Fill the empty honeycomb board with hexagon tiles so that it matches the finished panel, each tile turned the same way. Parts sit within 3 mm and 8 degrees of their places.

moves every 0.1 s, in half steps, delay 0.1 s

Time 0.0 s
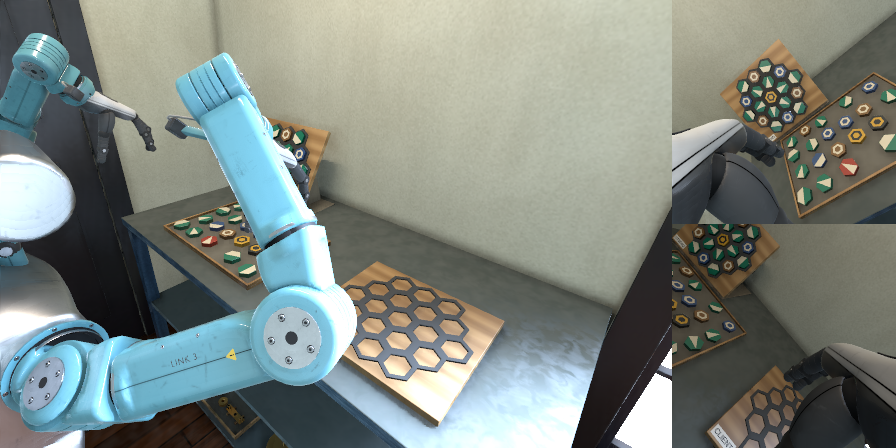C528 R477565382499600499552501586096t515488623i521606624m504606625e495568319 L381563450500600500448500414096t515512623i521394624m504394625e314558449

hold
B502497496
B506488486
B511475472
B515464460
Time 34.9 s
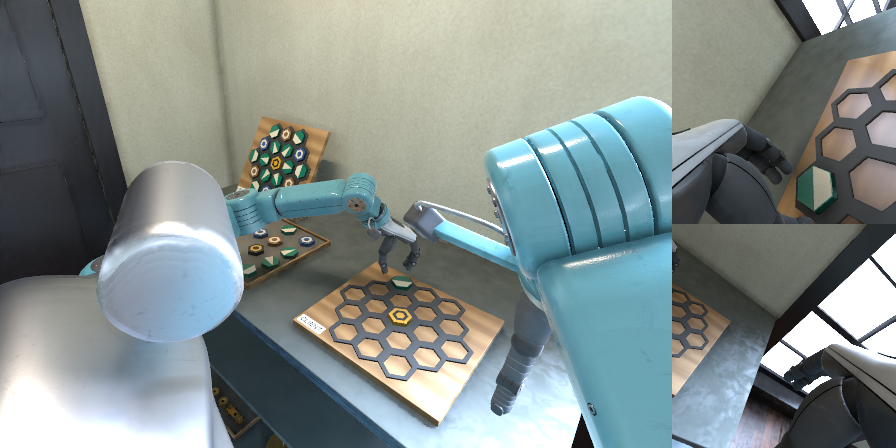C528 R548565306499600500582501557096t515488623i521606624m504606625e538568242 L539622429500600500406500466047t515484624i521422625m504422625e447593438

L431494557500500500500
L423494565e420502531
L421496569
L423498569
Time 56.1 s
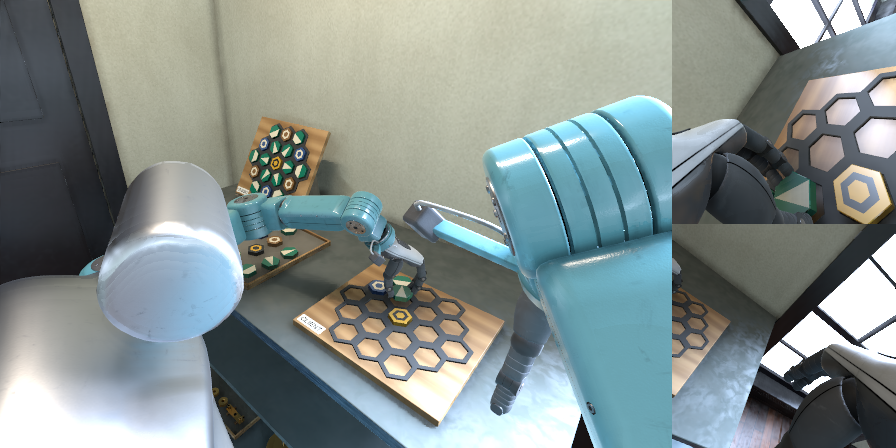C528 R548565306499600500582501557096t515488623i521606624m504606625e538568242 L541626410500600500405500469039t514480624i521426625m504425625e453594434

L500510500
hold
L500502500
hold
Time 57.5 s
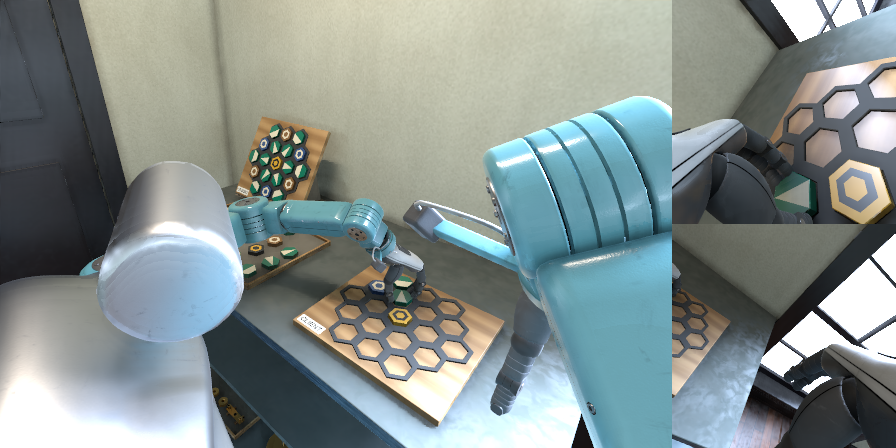C528 R548565306499600500582501557096t515488623i521606624m504606625e538568242 L541629410500600500406500467039t514480624i521426625m504425625e454596434

hold
L498502500
hold
L500502500
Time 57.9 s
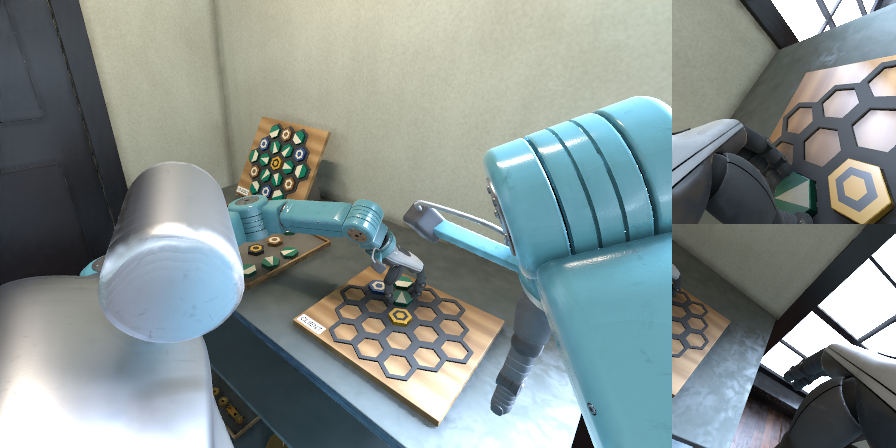C528 R548565306499600500582501557096t515488623i521606624m504606625e539568242 L541630410500600500406500467039t514480624i521426625m504425625e454595434

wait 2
Lt501494499i500504499m500502500
Lt501500500i500501500m500501500
Lt500501500i500499500m500499500
Lt500501500i500498500m500498500
Lt500501500i500497500m500497500
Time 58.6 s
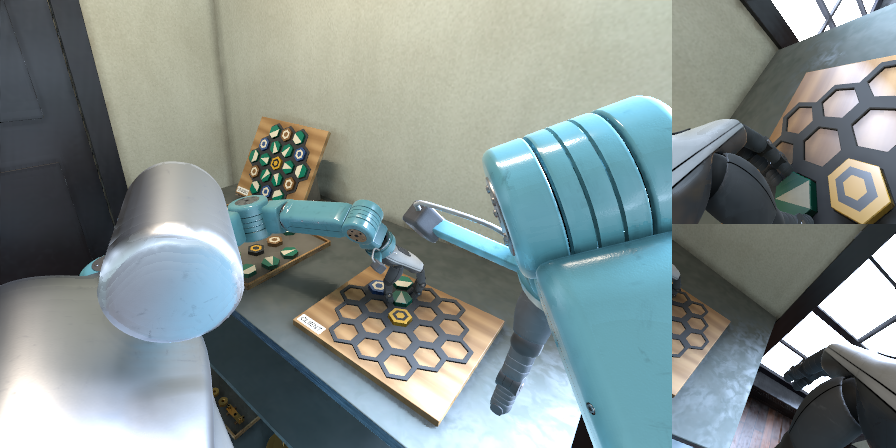C528 R548565306499600500582501557096t515488623i521606624m504606625e539568242 L541630410500600500406500467041t515482624i521426625m504425625e454595434

Lt500502500i500496500m500497500
Lt500502500m500499500
Lt500502500i500496501
Lt500502500
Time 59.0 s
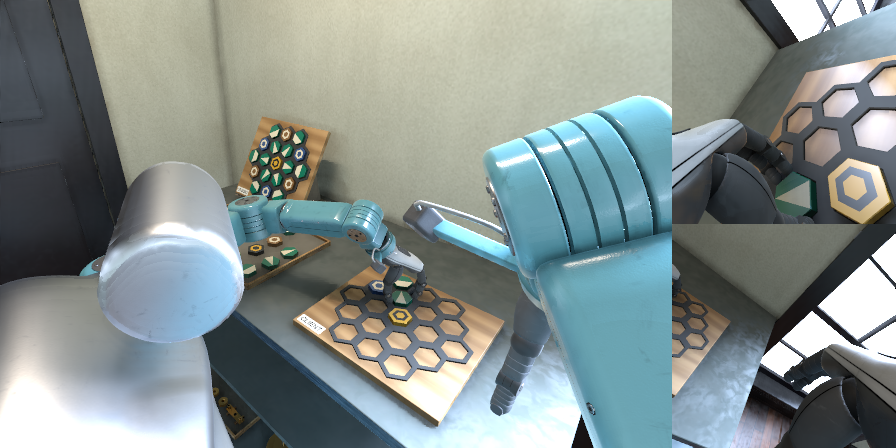C528 R548565306499600500582501557096t515488623i521606624m504606625e539568242 L541630410500600500406500467047t515484624i521422626m504422625e454595434

Lt500501500i500497500
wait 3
L500496500
L498490500
L500478500i500501500
L500472500
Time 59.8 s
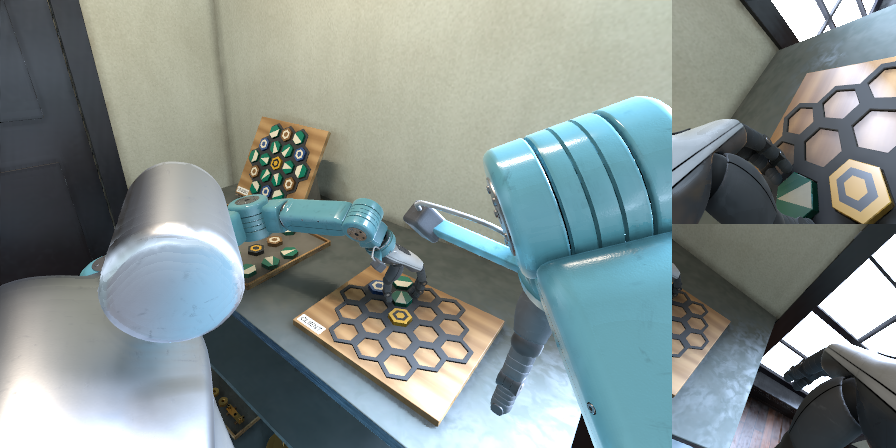C528 R548565306499600500582501557096t515488623i521606624m504606625e539568242 L541629410499600500406500467049t515485624i521420625m504422625e454595434

L496474504500496500500
L488480514500494500500
L476486526500490500500m500499500
L466490536500488500500
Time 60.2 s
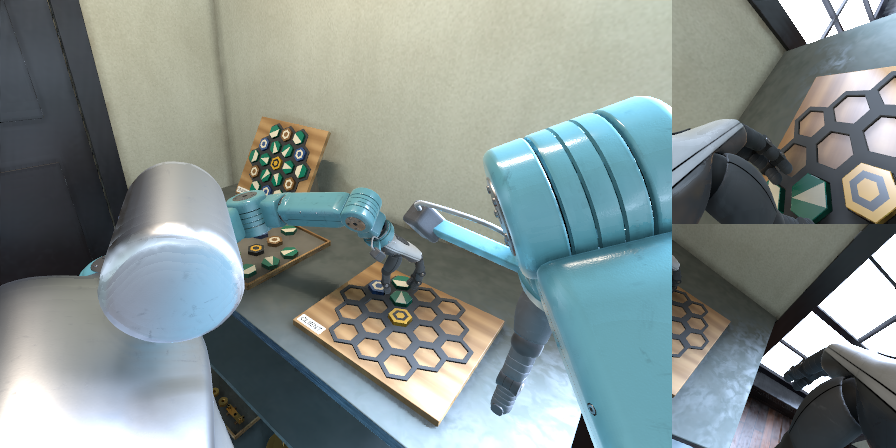C528 R548565306499600500582501557096t515488623i521606624m504606625e539568242 L540624411500600500406500465048t515485624i521421625m504422625e453593435

L456494550500482500500
L445496560500478500500
L435498569500476500500e436498533
L427498577500474500500
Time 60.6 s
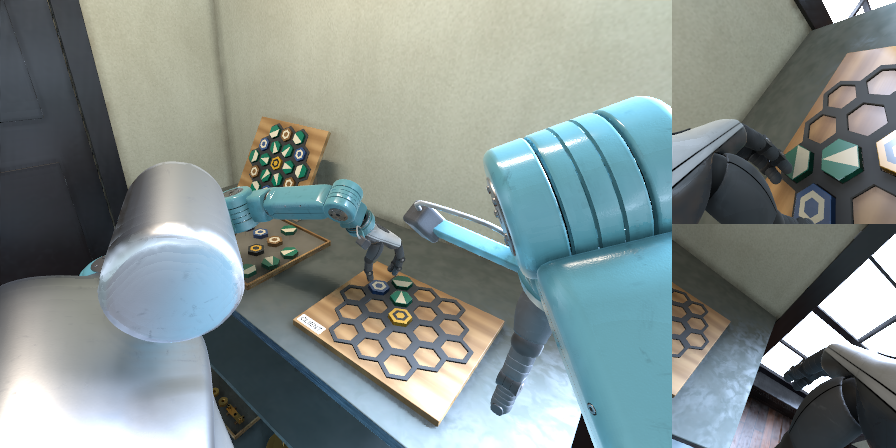C528 R548565306499600500582501557096t515488623i521606624m504606625e539568242 L531622421500600500412500453049t515485624i521421625m504421625e444593440

L425498581500472500500
L425498581500470502500
L425498583500470502500e430498517
L425498583500472500500
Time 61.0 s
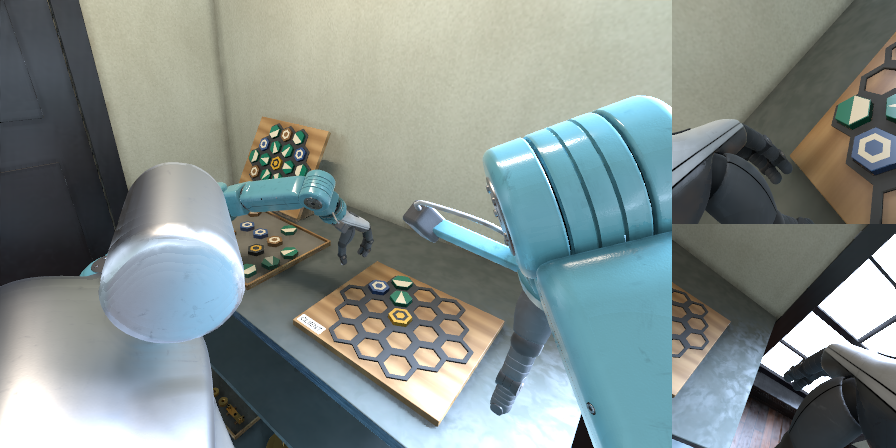C528 R548565306499600500582501557096t515488623i521606624m504606625e539569242 L513622441500600500425500434049t515485624i521421625m504421625e429593446

L423496581500472500500
L423498581500472502500
L425498579500472502500
L425498579500470500500e440498499
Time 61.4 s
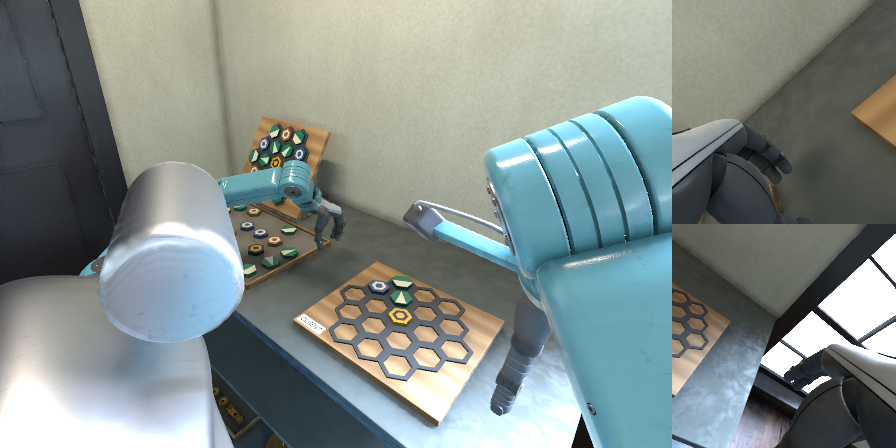C528 R548565306499600500582501557096t515488623i521606624m504606625e539568242 L496621458500600500440500420049t515485624i521421625m504421625e413594449

L427498579500470500500
L427498577500472500500
L427500577500472502500
L425500579500472502500
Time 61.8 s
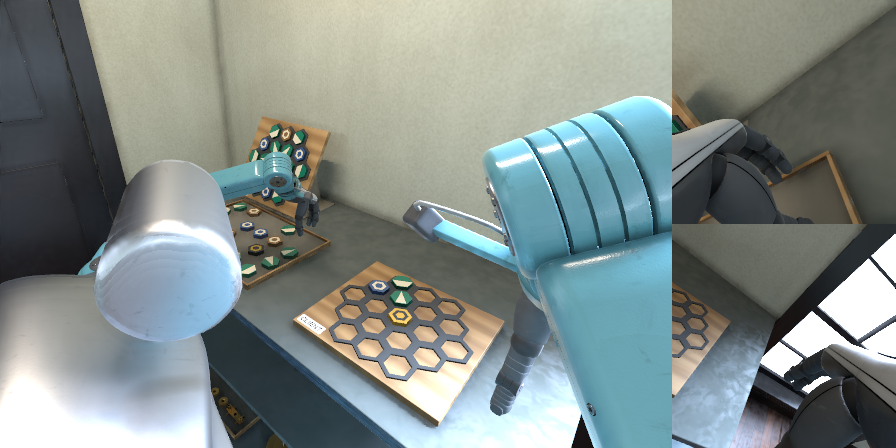C528 R548565306499600500582501557096t515488623i521606624m504606625e538568241 L480621475501600499459500409049t515485624i521421625m504421625e401594448

L425502577502472500500
L425504577502470500500
L427506579500470500500
L427508579500472500500
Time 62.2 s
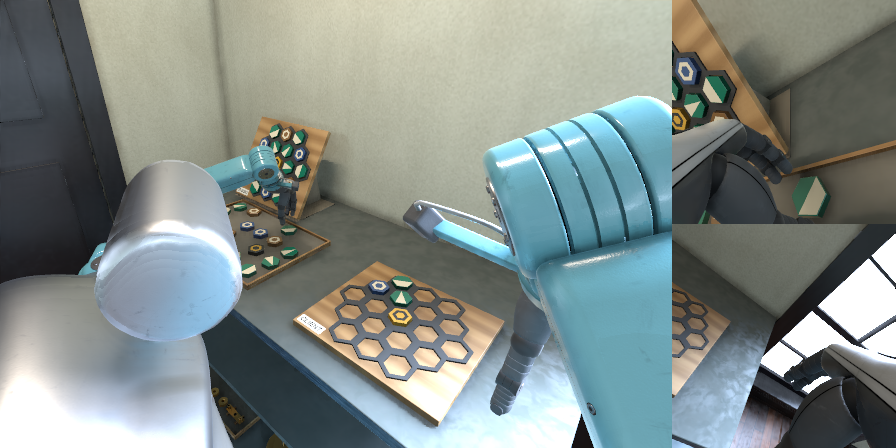C528 R548565306499600500582501557096t515488623i521606624m504606625e538568241 L464621492500600500480500402049t515485624i521421625m504421625e393595447

L425506579502472500500
L423502579502472500500
L429502573502474500500e494494498
L435504565500476502500
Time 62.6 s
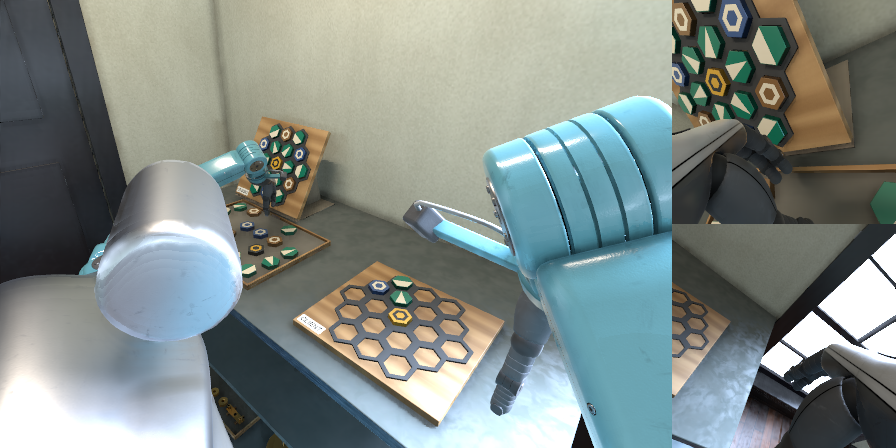C528 R548565306499600500582501557096t515488623i521606624m504606625e538568241 L448622509501600500500500400049t515485624i521421625m504421625e389596446

L444504556502478502500
L456508548502482500500
L466508538502486500500
L472506530500488500500
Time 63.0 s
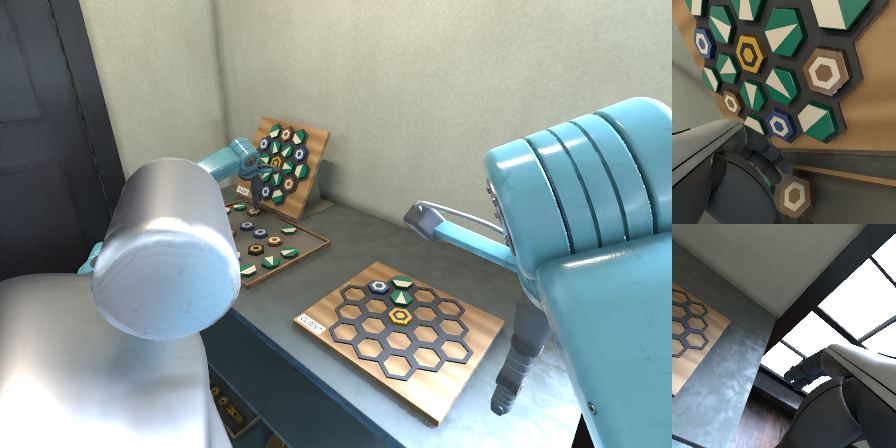C528 R548565306499600500582501557096t515488623i521606624m504606625e538568241 L436624521501600500516500401049t515485624i521421625m504421625e390595446

L484510520
L492514512502496500500
L498518506
L500518502
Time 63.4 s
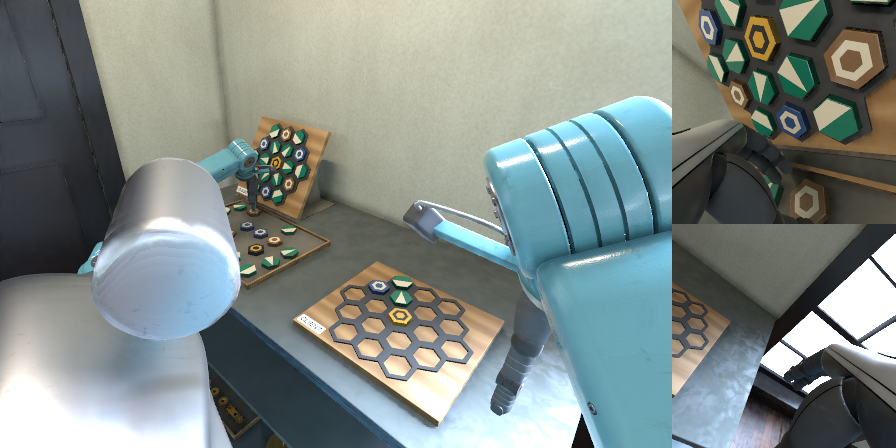C528 R548565306499600500582501557096t515488623i521606624m504606625e538568241 L433626525501600500520500402049t515485624i521421625m504421625e391596447

L502516500
L500512500
hold
hold
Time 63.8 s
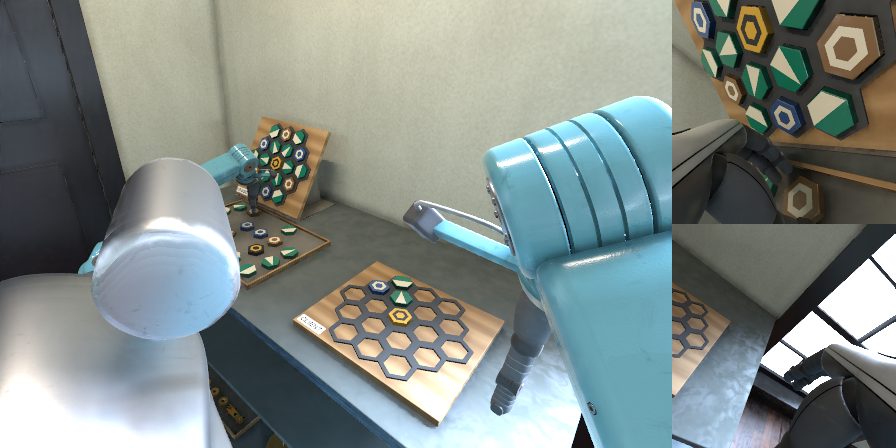C528 R548565306499600500582501557096t515488623i521606624m504606625e538568241 L433629525501600500520500402049t515485624i521421625m504421625e391597446

hold
L500502500t501501500i500499500m500499500
L500504500500502502500
L500506500t500501500
L500506500t500501500
L500508500
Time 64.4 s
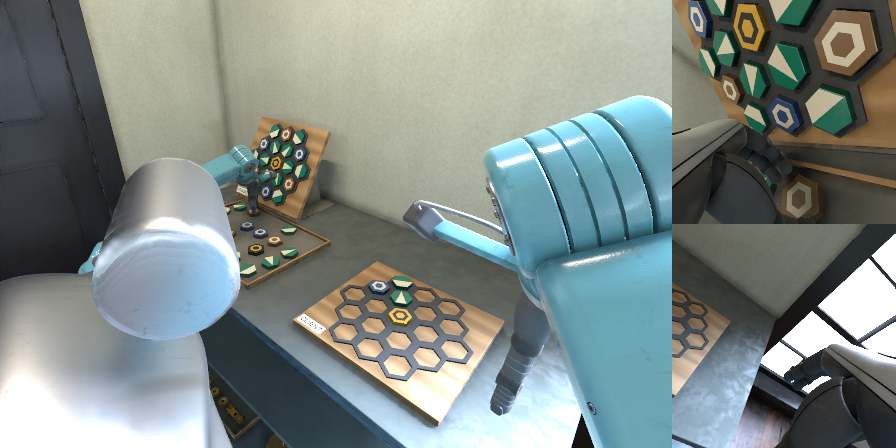C528 R548565306499600500582501557096t515488623i521606624m504606625e538568241 L433630525500600500520500402050t515486624i521421625m504420625e390597446

L500510500
L500508500
L500508500
L500506500
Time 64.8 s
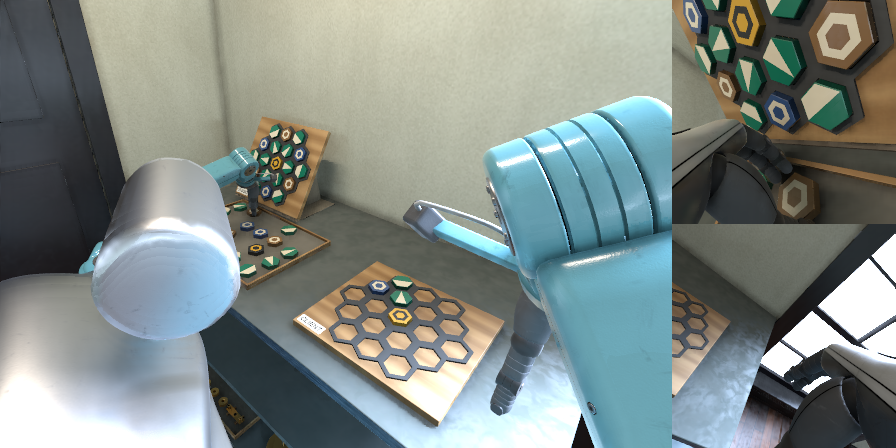C528 R548565306499600500582501557096t515488623i521606624m504606625e538568241 L433632525500600500520500402051t515486624i521420625m504420625e390597446

L502504500
L502502500
L500502500
hold
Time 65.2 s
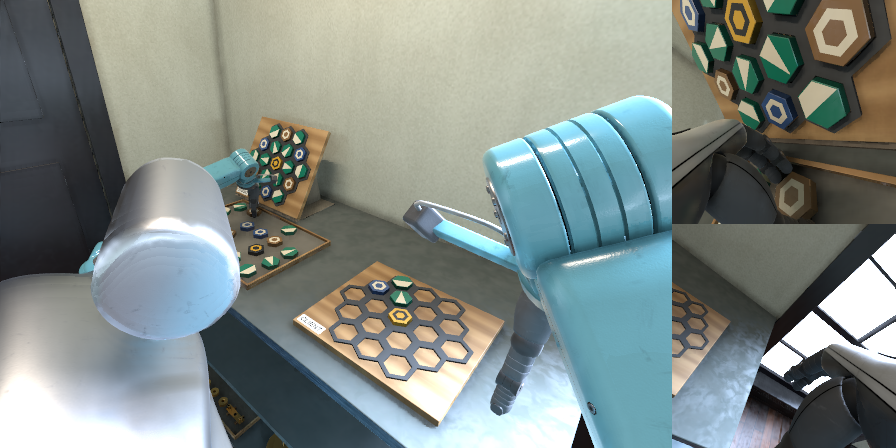C528 R548565306499600500582501557096t515488623i521606624m504606625e538568241 L433633525500600500520500402051t515486624i521420625m504420625e390598446

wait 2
Lt500495500i500505500m500505500
hold
Lt500495500i500505500m500505500
Lt500496500i500505500m500505500
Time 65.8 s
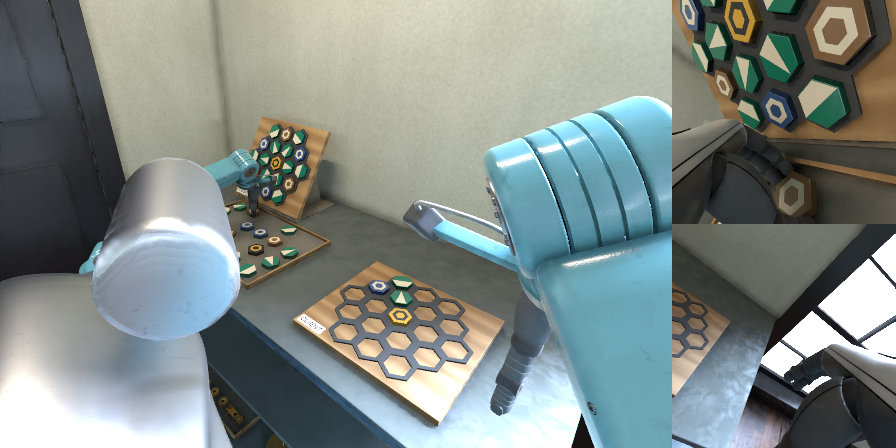C528 R548565306499600500582501557096t515488623i521606624m504606625e538568241 L433633525500600500520500402046t515484624i521423625m504423625e390598446

Lt500501500i499500500m501500500
Lt500495499i500502499m500500499
Lt500489498i500505499m500502499
Lt501486498i500508499m500504499
Lt501488498
Lt501488498i500509499m500506499
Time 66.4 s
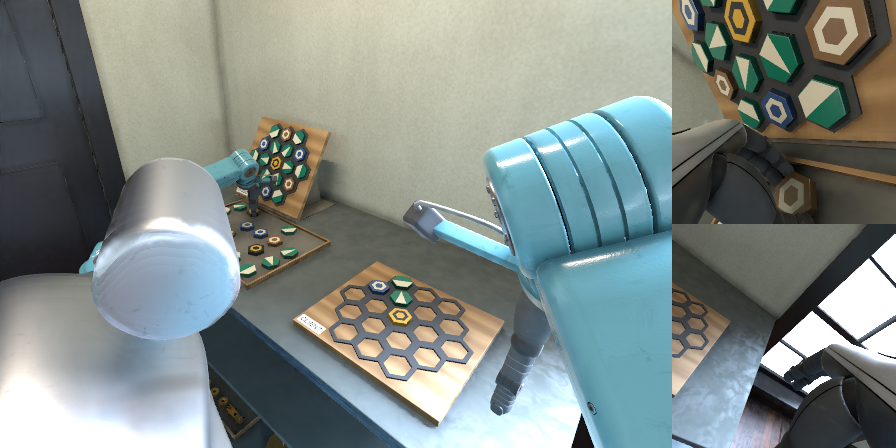C528 R548565306499600500582501557096t515488623i521606624m504606625e538568241 L433633525500600500520500402040t515480624i521426625m504425625e390598446

hold
Lm500505499
Lt501487498
L500496500
L500490500
L500482500
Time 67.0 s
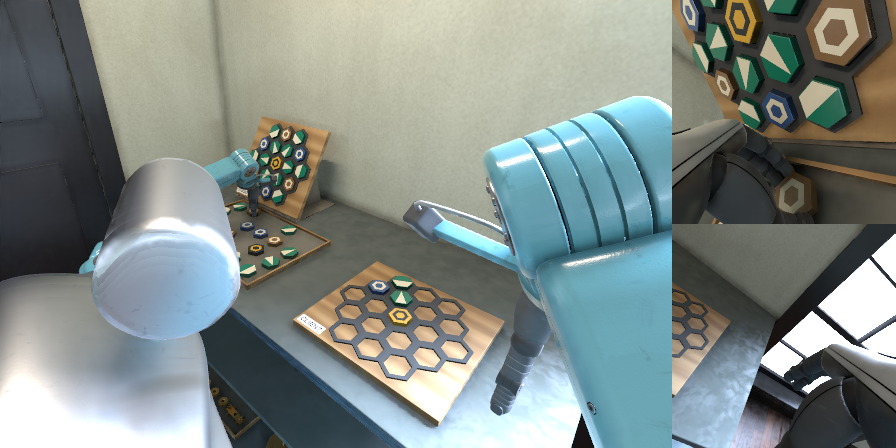C528 R548565306499600500582501557096t515488623i521606624m504606625e538568241 L433632525500600500520500402039t515481624i521426625m504426625e390598446

L502474500
L504470496
L510472490
L520478482500502500500
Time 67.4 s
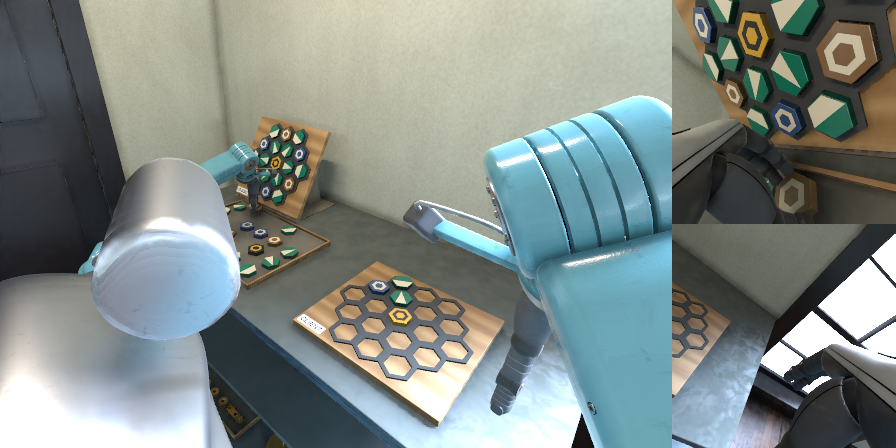C528 R548565306499600500582501557096t515488623i521606624m504606625e538568241 L434627524500600500520500402039t515481624i521426625m504426625e391597447

L532482470
L546488458498504500500
L560490447498506500500
L571494437500508500500
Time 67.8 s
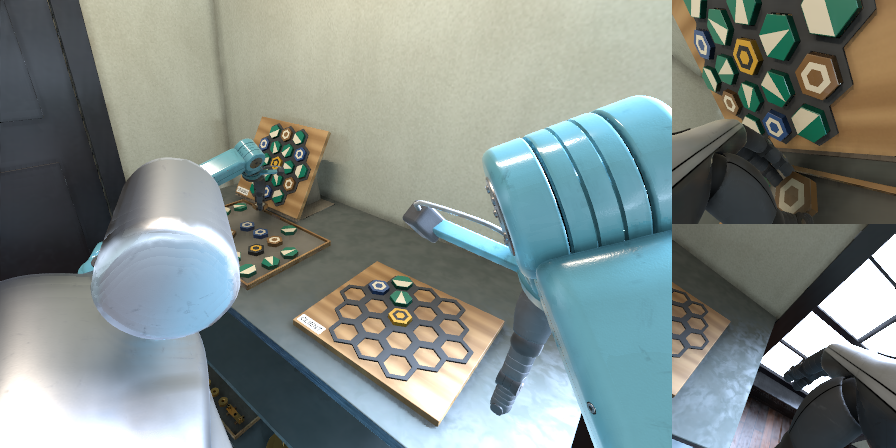C528 R548565306499600500582501557096t515488623i521606624m504606625e538568241 L442624517500600500517500401039t515481624i521426625m504426625e392596447

L577494429500508500500
L581494425498508500500e530494504
L583496425498508500500
L583496423500508500500
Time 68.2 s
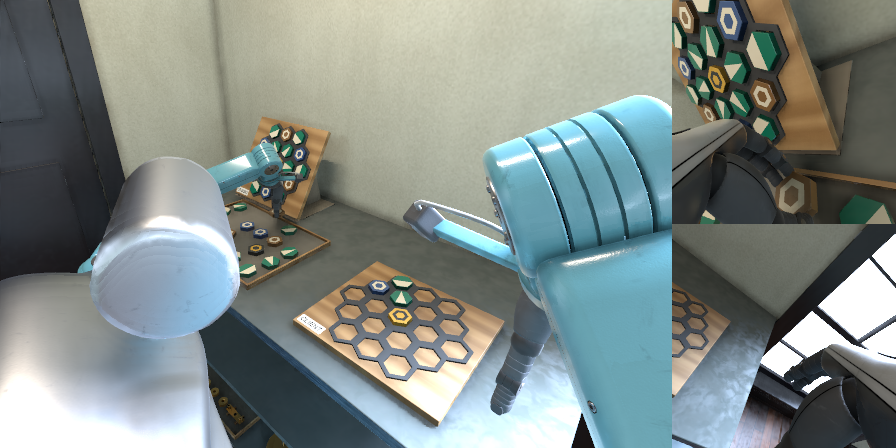C528 R548565306499600499582501557096t515488623i521606624m504606625e538568241 L459622502500600500511500401039t515481624i521426625m504426625e397596448

L585498423498508500500
L587496423498508500500e560496505
L587494425500508500500
L587494425500508500500
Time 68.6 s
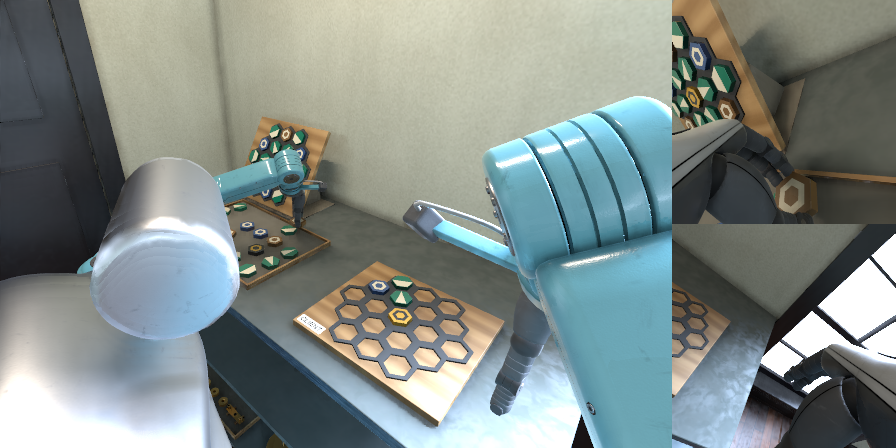C528 R548565306499600500582501557096t515488623i521606624m504606625e538568241 L477622485500600500506500400039t515481624i521426625m504426625e408596449

L587496421498508500500
L585498423498508500500e576490487
L587502425500508500500e572476483
L585498427500508500500e570460479
